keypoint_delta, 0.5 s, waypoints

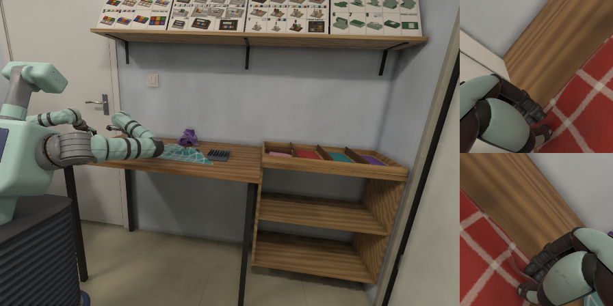R -539 342 1262, 2 100 7, 13 -7 99, 10, tips 13 29 104, 18 51 105, 4 52 105. L -791 343 1300, 1 100 9, -18 9 -98, 2, tips 14 -35 102, 17 -48 104, 3 -51 104. Base. Camera 1158, 2 27 96, 100 -6 0

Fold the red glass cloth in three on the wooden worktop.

R499500495502499515499500496t501511496i499491497m500496498 L499499494501499510499499502t500496499i500504499m500503500 B500500500
